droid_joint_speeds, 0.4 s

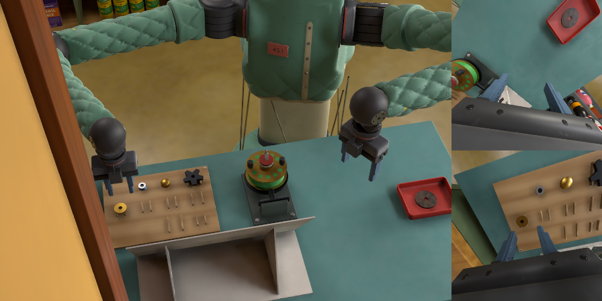R joints 99 61 -86 102 -83 101 -155, 758 -393 101, 0 0 -100, -29 96 0, 43. L joints 127 48 -109 110 116 -91 20, 689 210 203, 0 0 -100, 61 79 0, 75. Torso joints 454. Camera 1808 104 1514, -65 -13 -75, -16 99 -4

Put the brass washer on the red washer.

[-0.16, 0.04, -0.03, 0.00, -0.11, -0.13, -0.12, 0.61, 0.00, 0.00, 0.00, 0.00, 0.00, 0.00, 0.00, 0.31, 0.001]
